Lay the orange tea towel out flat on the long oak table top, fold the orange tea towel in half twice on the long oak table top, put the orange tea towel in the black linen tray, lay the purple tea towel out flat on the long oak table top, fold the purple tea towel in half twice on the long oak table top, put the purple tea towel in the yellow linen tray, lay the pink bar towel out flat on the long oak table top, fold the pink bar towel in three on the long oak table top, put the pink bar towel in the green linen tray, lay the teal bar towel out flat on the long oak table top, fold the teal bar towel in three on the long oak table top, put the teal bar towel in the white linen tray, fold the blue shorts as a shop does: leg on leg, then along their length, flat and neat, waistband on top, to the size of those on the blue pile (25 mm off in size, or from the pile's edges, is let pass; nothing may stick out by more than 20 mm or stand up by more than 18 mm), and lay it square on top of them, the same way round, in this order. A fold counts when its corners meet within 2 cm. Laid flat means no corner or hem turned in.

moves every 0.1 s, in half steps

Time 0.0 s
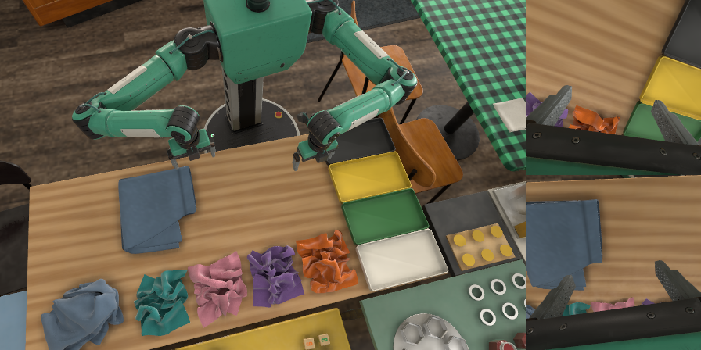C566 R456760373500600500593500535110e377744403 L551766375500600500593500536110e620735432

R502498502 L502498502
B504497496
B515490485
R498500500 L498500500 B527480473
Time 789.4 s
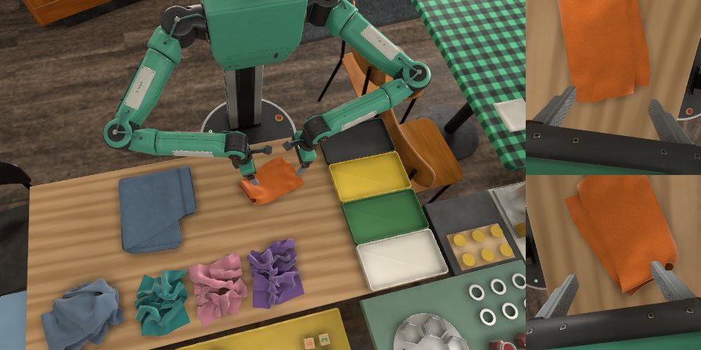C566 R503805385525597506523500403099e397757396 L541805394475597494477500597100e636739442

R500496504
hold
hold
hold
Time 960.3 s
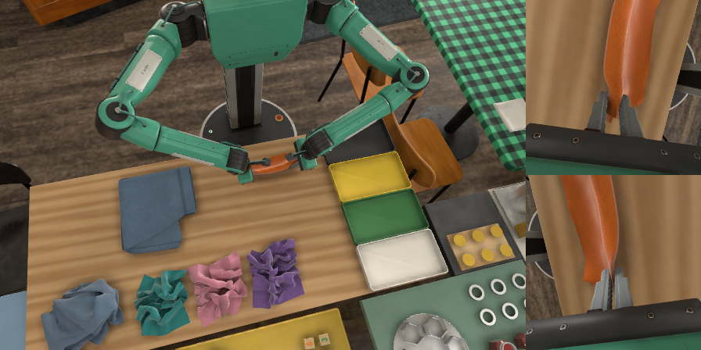C566 R500809386521595524523519404005e405716385 L541809396471595513477480595016e633738439

R497472514506500501500 L496470516506500501500
R497470514508500503500 L498472516506500503500
R496470518508500503506e498486502 L496472516506500503500
R498474518506500501500e500486502 L496474516506500501500e500486496
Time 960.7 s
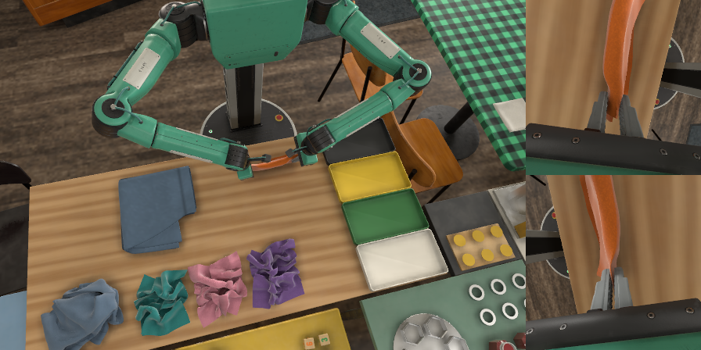C566 R499803389520594529522524406004e404713386 L540803399469594517477476594016e634736440

R499484512504500500506 L497482510504500500500
hold
hold
hold
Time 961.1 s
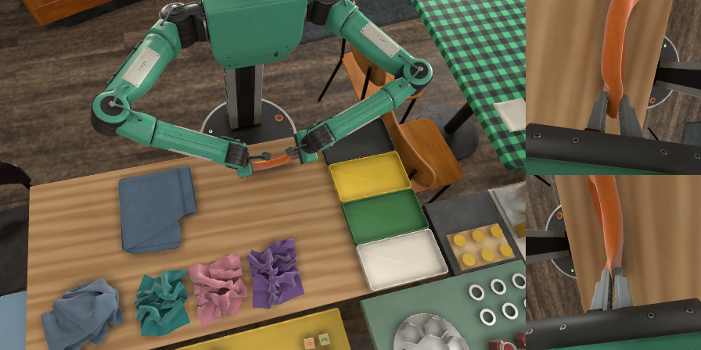C566 R499801390520593530522526406004e404712386 L540801400469593519478474594016e634734439

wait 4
R500498502500500500505 L500498502500500500505
hold
hold
L500498502500500500505
hold
hold
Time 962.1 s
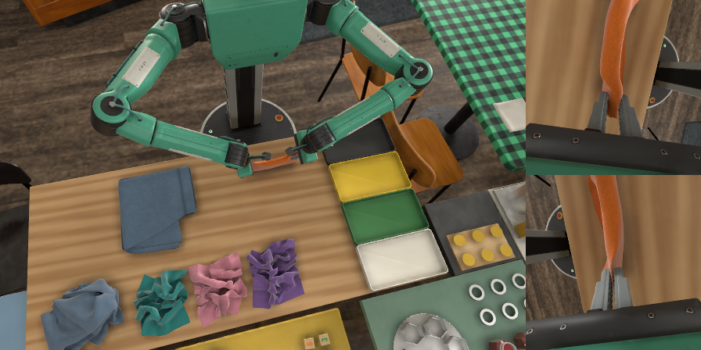C566 R499801390520593530522526406004e404712386 L540801400469593519478474594016e634734439

R505480509 L505480511
R512462517 L510460519
R516452524 L516450524
R517456528 L520456526
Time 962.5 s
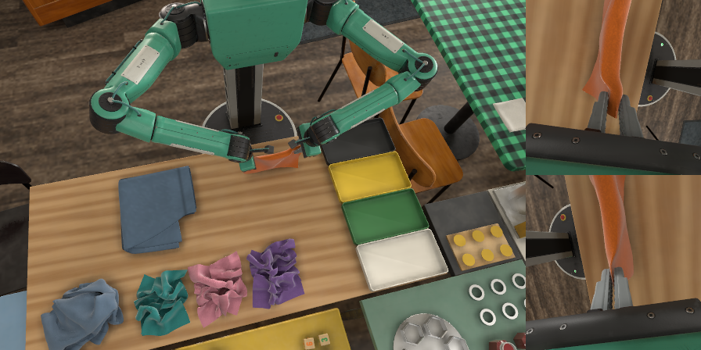C566 R502793393520593530522526406004e404709387 L543793404469593518477474594016e637731442

R528470525 L530472525
R540488526502500500500 L540488522502500500500
R546496525 L546496523
R548496525502500500500 L546498525504500500500
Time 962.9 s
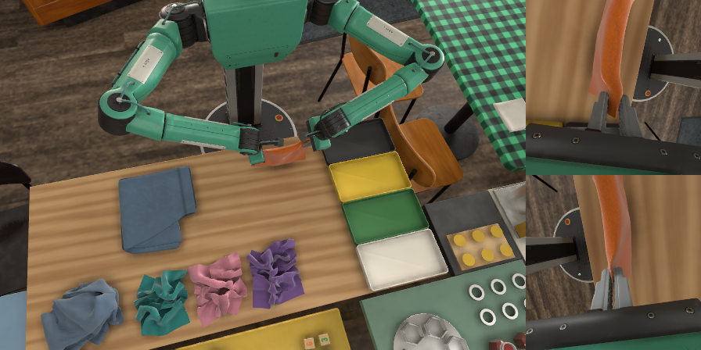C566 R510791398519593531522526406004e411707385 L551791408469593519477473594016e643729450

R546496527502500500500e552496485 L546498525
R544496526502500500500 L546496525502500500500
R546496525502500500500 L548496525502500500500
R548498525502500500500 L548496527
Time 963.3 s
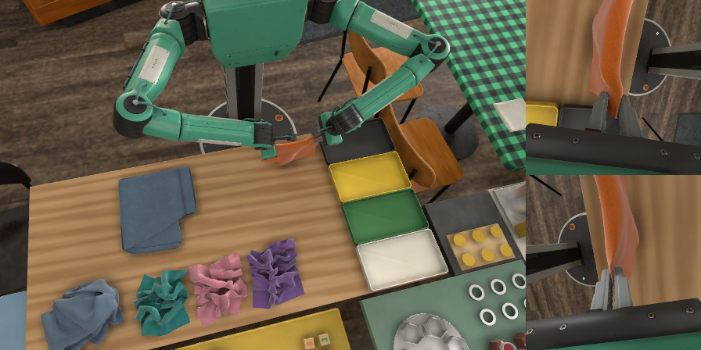C566 R520790403519593533522528407004e421706382 L561790413468592521478471593016e649728459

R546496525502500500500 L546496525502500500500
R546496525502500500500 L546496525504500500505
R544496524502500500500 L544496524504500500505
R544496524502500500500 L544494524502500500505
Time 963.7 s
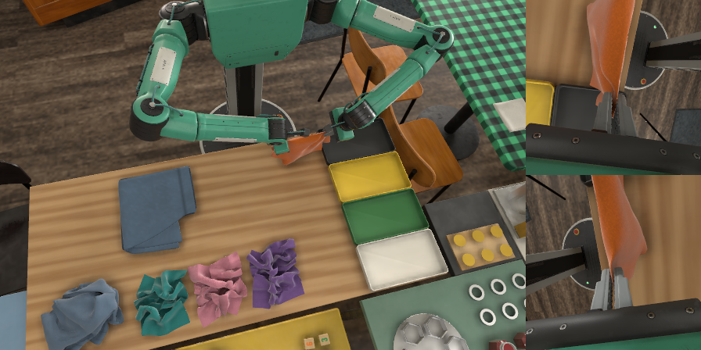C566 R530790408518592534522530407004e432707380 L572790418468592523478469592004e654727469

R544496524502500500500e549502497 L544496524502500500505
R544494526504500498500e548500499 L546496525502500500505
R542494526e546502501 L546496525502502498505
R542496524502500500500e546506501 L544496524502502498500
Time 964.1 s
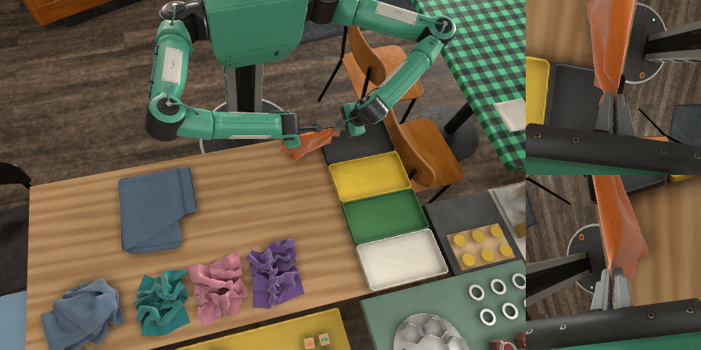C566 R540789413518592536522532408004e442707380 L582789423468592524478468592003e658726480

R544496524 L544494526504500500500
R546496525502500500500 L544492526
R546496527 L544494524502500500500
R544494526502502500500 L542496524
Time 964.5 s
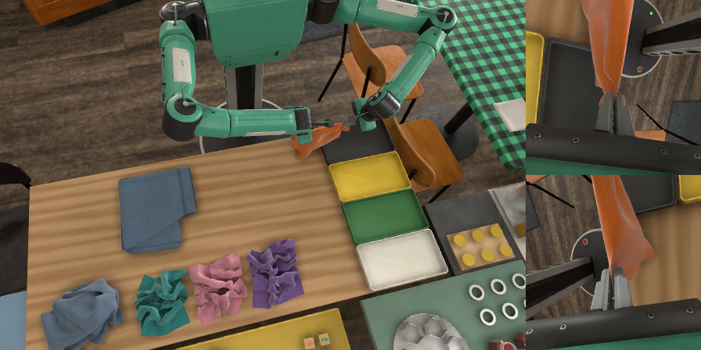C566 R551789418517591537522533408004e453708380 L592788428467591526478466592003e661725490

R539496528504502500500 L539498528504500500500
R537498532504500500500 L537500532506500501500
R537500534506500501500 L537500534506500501500
R537500534506500501500 L537498536506500501500
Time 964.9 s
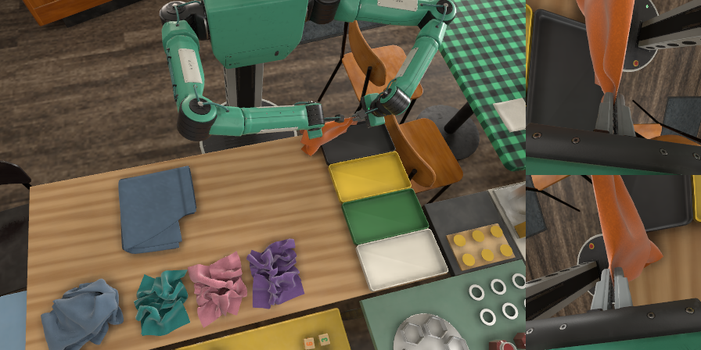C566 R559789425517590541521537410004e463710382 L601789435466590529478463590003e662725499

R537500534506500501500 L537498536506500501500
R535498534504500500500 L535498534506500501500
R535500534504500500500 L535498534
R535500534506500501500 L535500534504500500500
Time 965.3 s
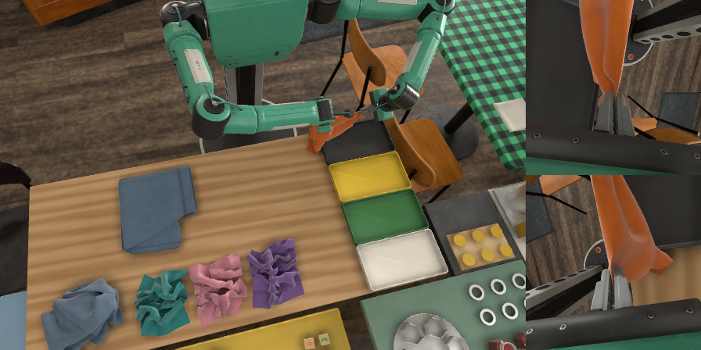C566 R568789432516589544521540411004e472713384 L609789442466588532479459589003e662724508

R535500534506500501500 L535502534506500501500
R537500534504500500500 L537500534506500501500
R537500536504500500500 L537500532506500501500
R536500538506500501500 L535500534506500501500
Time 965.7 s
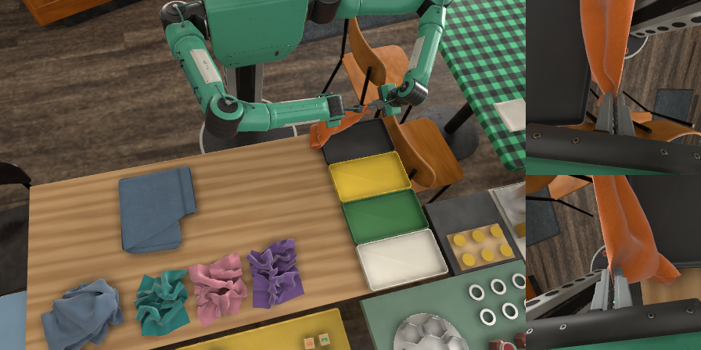C566 R576789439515587547521544413004e481716387 L617790449465586536479455587003e662723516

R537500536506502501500 L535500534506500501500
R533498531504502498500e542508520 L533500531504500500500
R520498520502500498500 L520500520504500500500
R505498507
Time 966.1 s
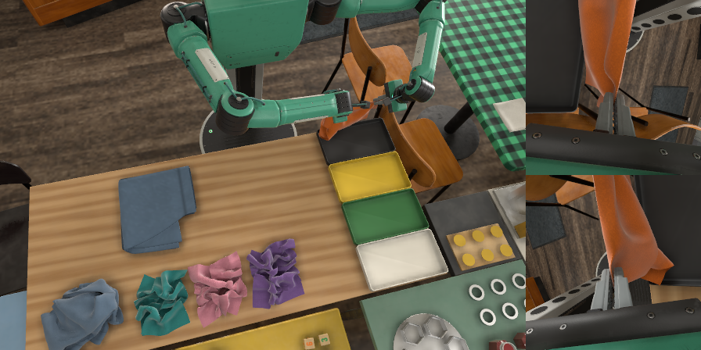C566 R582790444515586549521546414004e488717391 L623790454464585538479453586003e662724522

hold
hold
hold
L498498504
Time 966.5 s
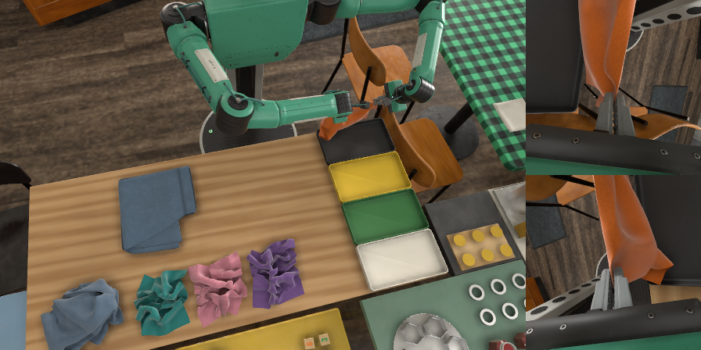C566 R582790444515586550521546414004e488718391 L623790454464585539479452586003e662723522

hold
R496498502 L496496504
hold
hold
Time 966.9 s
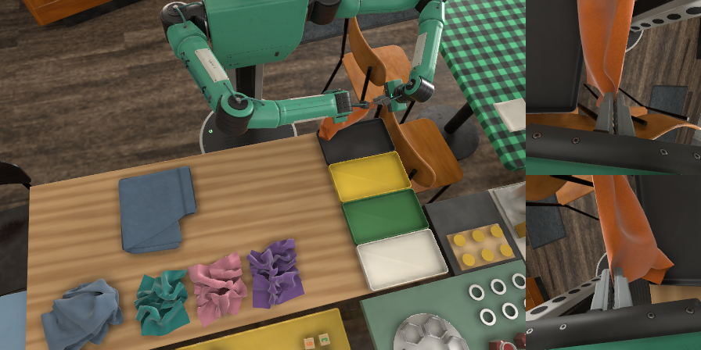C566 R582790444515586549521546414004e488717390 L623790454464585539479452586003e662723522

hold
hold
hold
hold
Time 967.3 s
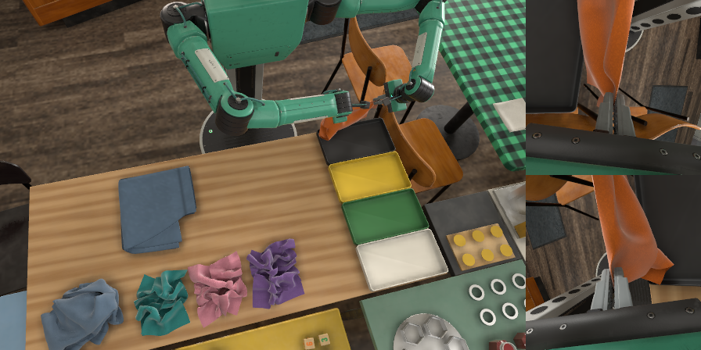C566 R582790444515586549521546414004e488717390 L623790454464585539479452586003e662723522

L498498502
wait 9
R498498502500500500504 L498498502500500500504
hold
hold
hold
hold
hold
hold
L498496500
hold
hold
hold
hold
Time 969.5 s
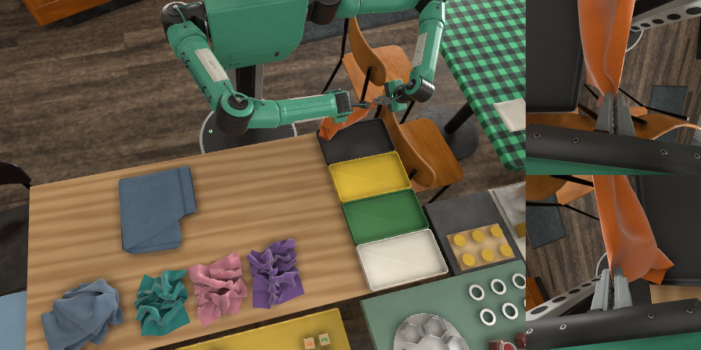C566 R582790444515586549521546414004e488717391 L623790454464585539479452586003e662723522

R493478491496500500500 L491476489494500497500
R488456481490500499500 L486454479488500497500
R484444476486500497500 L484444474486500497500
R480448476486500497500 L482450474486500497500e501488492
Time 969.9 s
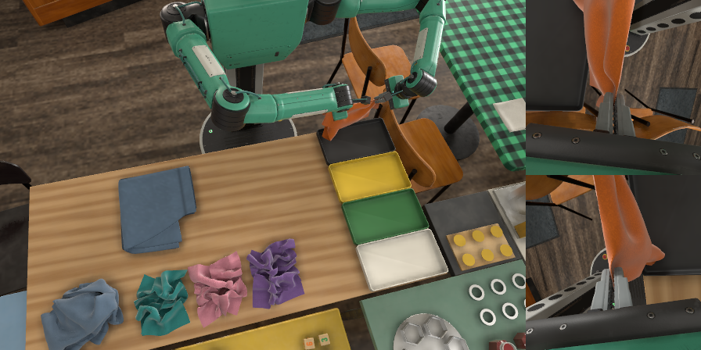C566 R580781440516589543521539411004e485710390 L621781449466589532478460589003e662723522

R471466465488500497500 L469468467488500497500
R458488456492500497500 L458488456492500499500
R449500451494500499500 L451500449494500499500
R447500451494500499500e471496489 L449500447492500499500e504498440
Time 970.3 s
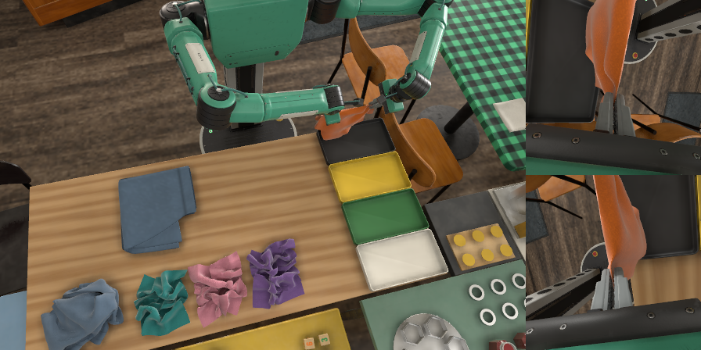C566 R571779430517591537522534408004e476704387 L612779439467591526478465591003e662722514

R448498453492500499500e449492485 L449498451492500497500
R450496453492500497500e445494485 L448496453492500497500
R449496451494500497500 L448500455492500499500
R449498449494500499500 L450500453492500499500
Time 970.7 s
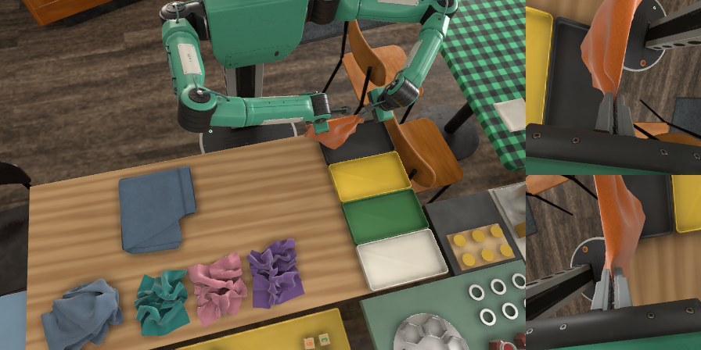C566 R561778419519593533522529407004e464702383 L602779429468592522478471593003e662722501

R449498451492500499500 L452498453492500499500
R448496455492500499500 L452496453492500499500
R450496455494500499500 L452496453492500497500
R450498453494500497500 L451496451492500497500
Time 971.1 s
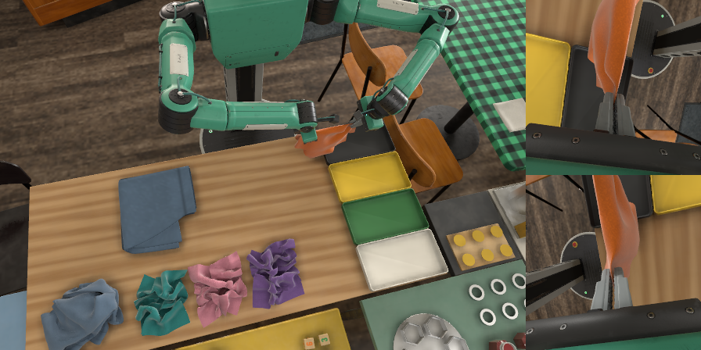C566 R550778409520594528522524405004e452700382 L592779418470594517478476594003e660722488

R451500451492500497500 L449498449492500499500e484496434
R449498451492500499500 L449498451492500499500
R451496451494500499500e452494501 L452496455492500497500
R453498451494500499500 L454496455492500497500
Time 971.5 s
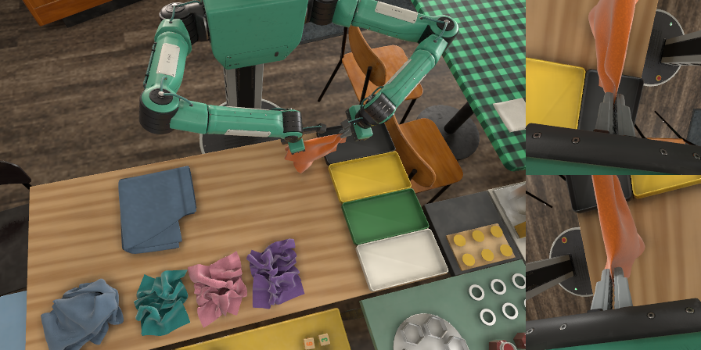C566 R540778398521595523522519404004e440699381 L581779408471595512477481596003e657722475

R457502451492500499500 L454498455492498499500
R459506452492500497500 L458504454492498499500
R459508452492500497500 L459508452492500499500
R459508450492500499500 L459506452492500497500
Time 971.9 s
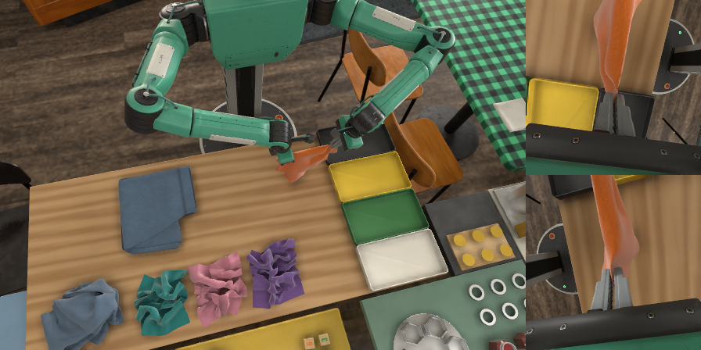C566 R531780387522596518523513404004e430700382 L573780397472596507477486596003e652723463

R461508450492500499500 L459504452492500497500e469498445
R461510450494500499500 L459504450492500499500e469498447
R459508452494500497500e466508503 L459506450492500499500
R459506452492500497500 L459506452494500497500e465504448
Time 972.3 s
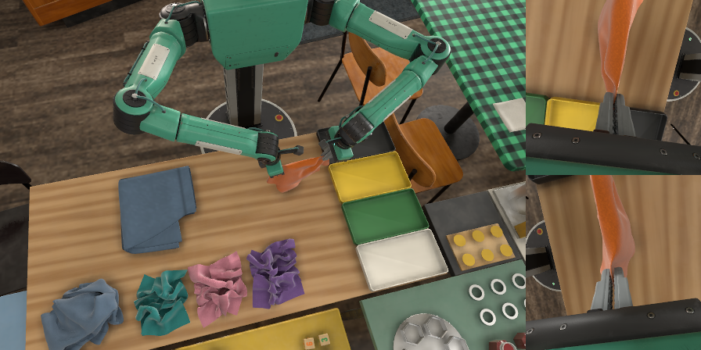C566 R523781376523596514523509403004e423702383 L564781386473596503477491597003e645722452

R461502452492500497500 L459504452492500497500
R458508454492500499500 L459508452492500499500
R459502450492500499500 L461504452492500499500
R459504452494500499500e473506505 L462508456492500497500
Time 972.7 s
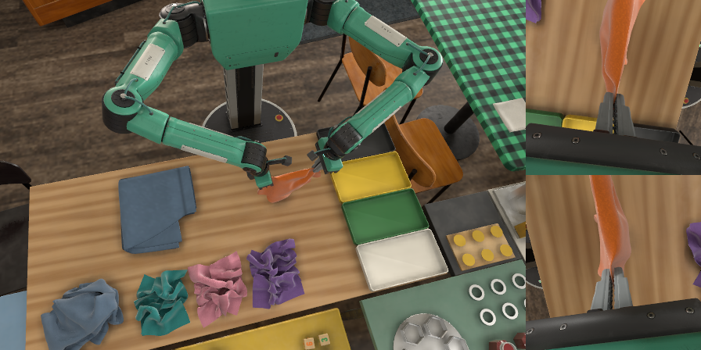C566 R514783365524597509523503403004e415703384 L555783375474597498477496597003e638723442

R459506452494500499500e475506506 L462508454492500497500
R462506456492500499500e475508506 L464506454492500499500
R476502474e486508503 L477502472
R491498491e496504500
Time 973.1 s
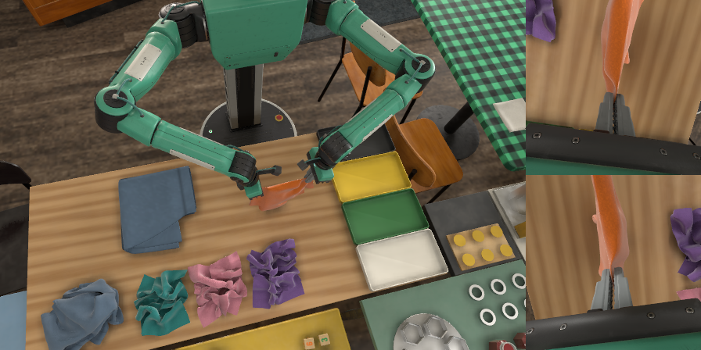C566 R507784357525597506523500403004e410704385 L549784367475597495477499597003e631724435

Re502502498
hold
hold
hold
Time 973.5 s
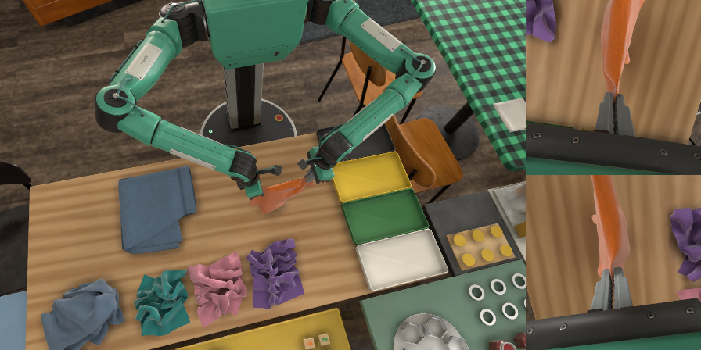C566 R508784357525597505523499403004e410704385 L549784368475597494477500597003e631724435

hold
L502498502
hold
hold
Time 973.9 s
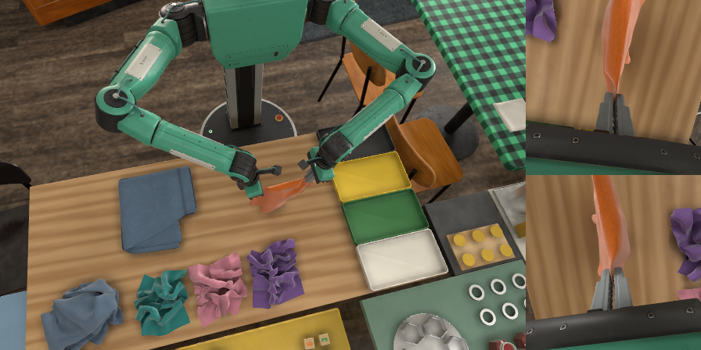C566 R508784357525597505523500403004e410704385 L550784368475597494477500597003e631724435

hold
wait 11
R500498502500500498540
R500498502500500498540
R500498502500500500531
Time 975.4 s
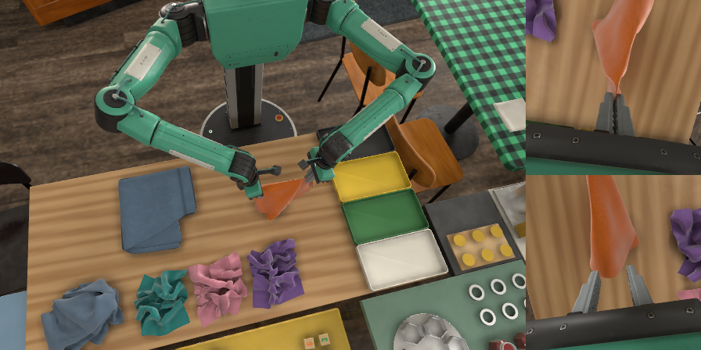C566 R508784357526597506523500403045e409705385 L550784368475597494477500597003e631724435

hold
hold
hold
hold
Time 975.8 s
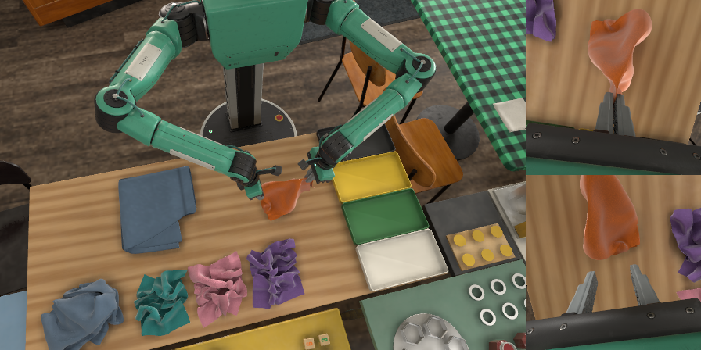C566 R508784357525597506523500403045e410704385 L550784368475597494477500597003e631724435

hold
hold
hold
hold
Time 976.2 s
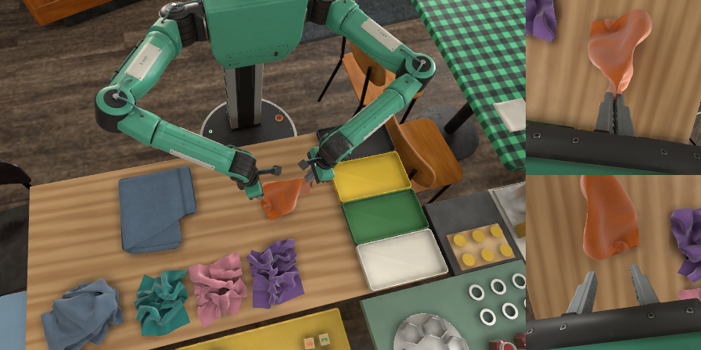C566 R508784357525597506523500403045e410704385 L550784368475597494477500597003e631724435

hold
hold
R483490512503500486500 L499472512500500498500
R464482523507500473500 L498446522500500496500
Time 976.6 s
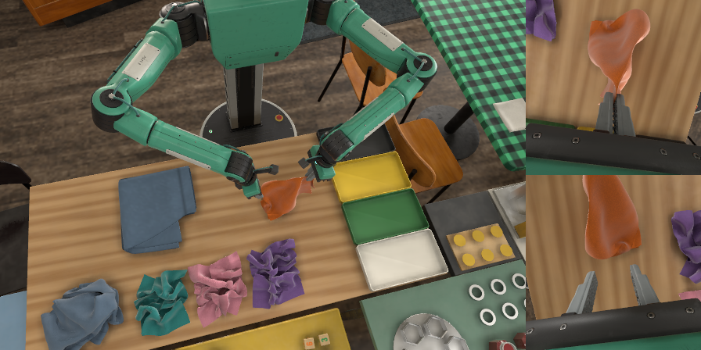C566 R506783359531595507523500403045e407705386 L550781369475597494477500597003e631723435

R451478527508500465500 L495434526
R453480528508500465500 L495434526500500496500
R457480526507500467500 L501438526
R459478526509500467500 L503438526502500496500
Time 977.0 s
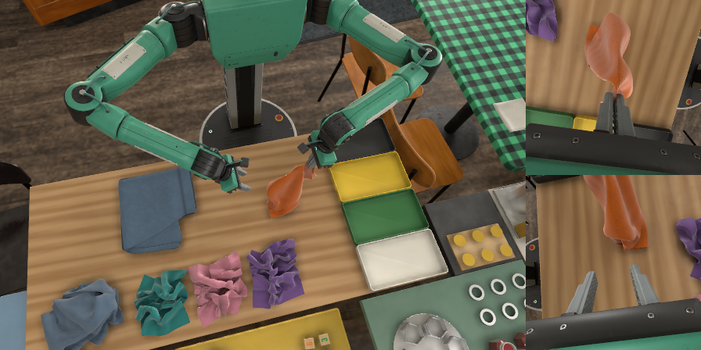C566 R496779364554583512523499403045e386713396 L549767374478597495477500597003e633716437

R457476528510500465500 L501436526
R459478526507500467500 L498440524500500496500
R474486516504500480500 L498462516
L499486508
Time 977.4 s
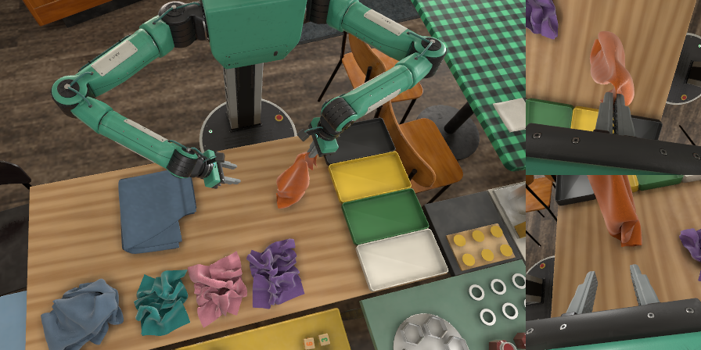C566 R489775368569571515523499403045e372720406 L549757378480598495477500597003e633710438

L504498502
L504500500
R500498504
hold
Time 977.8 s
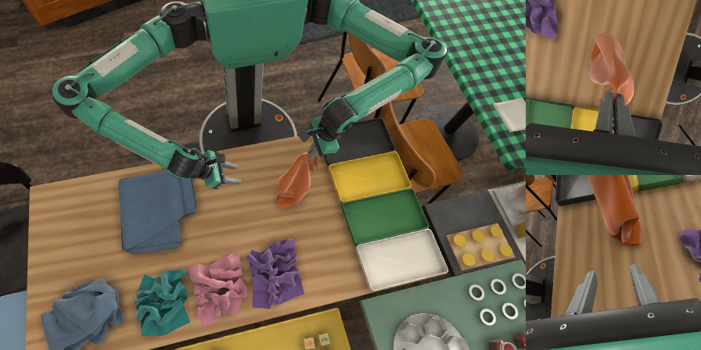C566 R489775368569571516523499403045e372720406 L549757378480598495477500597003e633710438

hold
L502498504
L502498504
hold
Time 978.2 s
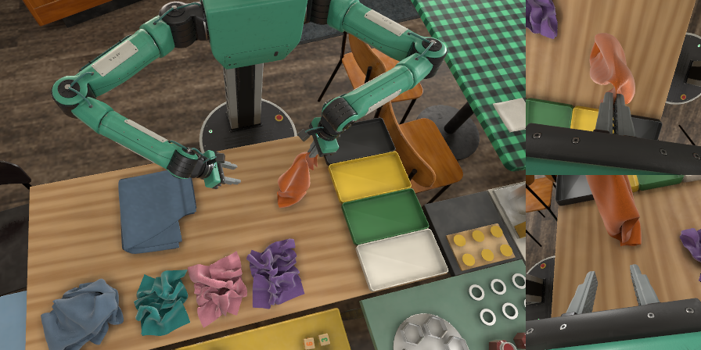C566 R489775368569571515523499403045e372720406 L549757378480598495477500597003e633710438

hold
hold
hold
hold
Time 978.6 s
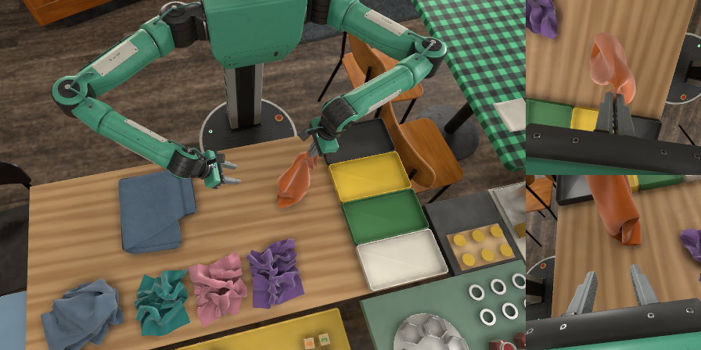C566 R489775368569571515523499403045e372720406 L549757378480598495477500597003e633710438

R502496502
R502490502e505488494 L500490502e498492498
R502478502e505476494 L500478502e498478498
R500464502e504464496 L502464502e498464498
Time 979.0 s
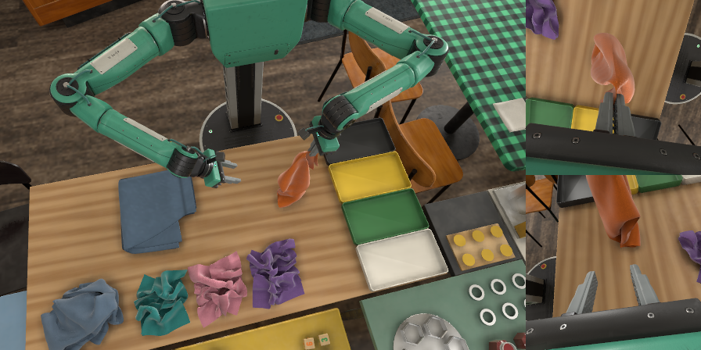C566 R489772368569571515523499403045e372718406 L549754378480598495477500597003e633707438

R500452504e504454496 L502452504e498454498
R500442504e504450496 L502442504e498450498
R502438502e504450496 L500438504e496450498
R502450502e504458496 L500450502e496458498
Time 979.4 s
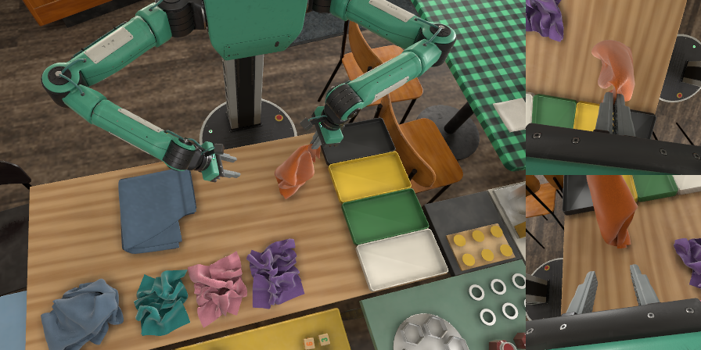C566 R489760368569571515523499403045e372707406 L549742378480598495477500597003e633697438

R502462502e504468496 L502462502e498468498
R502464502e504468496 L502464502e498468498
R500464502e504466496 L502464502e498466498
R500464504e504466496 L500464502e498466496
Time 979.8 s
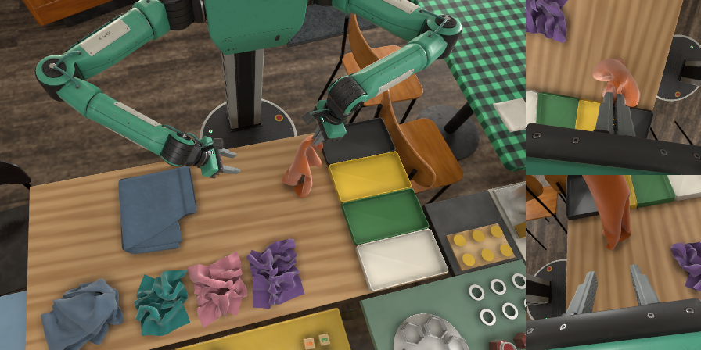C566 R489753368569571516523499403045e372699406 L549735378480598495477500597003e633689438

R500458504e504462496 L500458502e498462498
R502460502e504464496 L500462502e498464498
R502464502e504466496 L502464504e498468498
R502472502e505468494 L502472504e498472498
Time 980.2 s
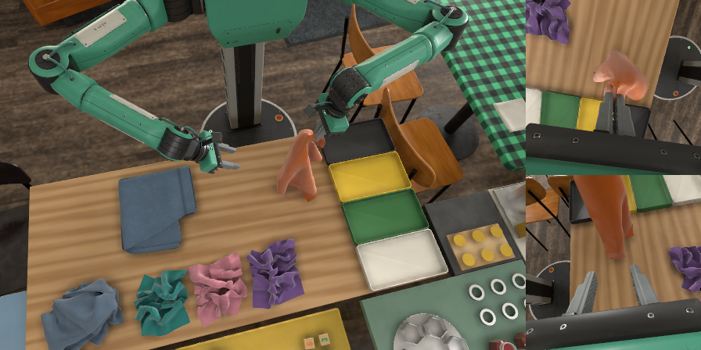C566 R489745368569571515523499403045e372692406 L549727378480598495477500597003e633681438

R502482502e505478494 L502482502e500480498
Re504492496
hold
hold
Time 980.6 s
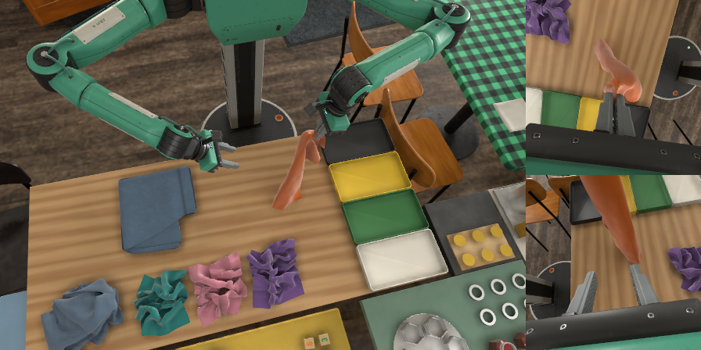C566 R489744368569571515523499403045e372689406 L549726378480598495477500597003e633679438

hold
hold
hold
hold
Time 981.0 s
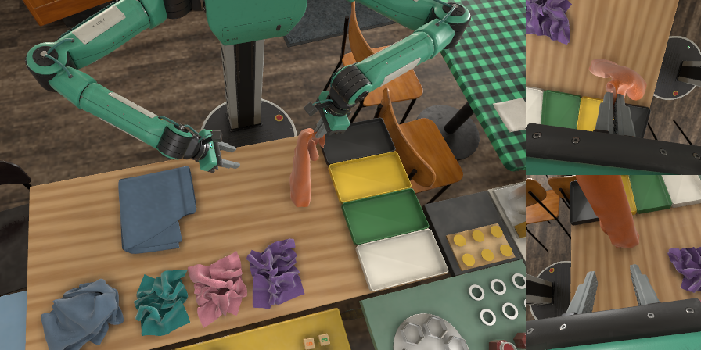C566 R489744368569571515523499403045e372688406 L549726378480598495477500597003e633679438

hold
hold
hold
hold
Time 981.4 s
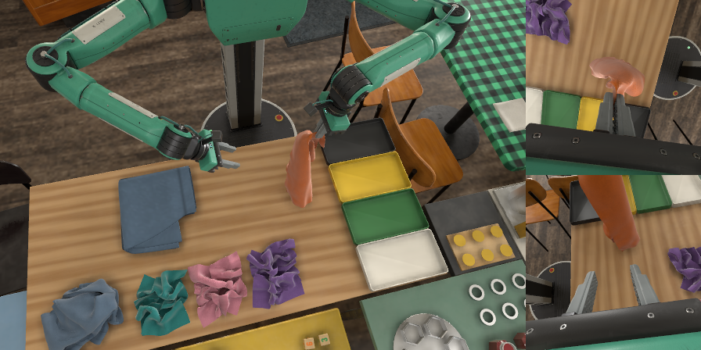C566 R489744368569571515523499403045e372688406 L549726378480598495477500597003e633679438

hold
hold
hold
hold
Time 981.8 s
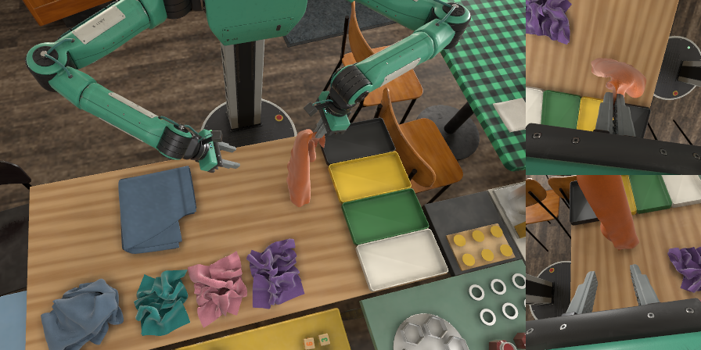C566 R489744368569571515523499403045e372688406 L549726378480598495477500597003e633679438

hold
hold
hold
hold
